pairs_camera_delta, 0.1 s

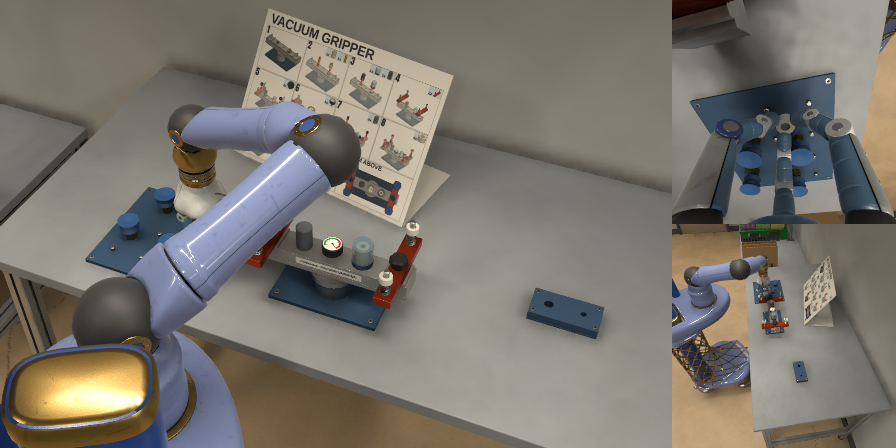R -230 31 1549, -1 73 68, -90 30 -33, 16, tips 0 -15 146, 15 8 146, -14 8 146. Base. Camera 1145, 1 -73 -68

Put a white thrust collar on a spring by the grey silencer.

position x=+3 y=-25 z=-20 rotation rx=+0.0 ry=+2.6 rz=+2.4 grip=-15 thumb thumb_x=+0 thumb_y=+8 thumb_z=-4 index index_x=-11 index_y=-6 index_z=-5 middle middle_x=+11 middle_y=-6 middle_z=-6
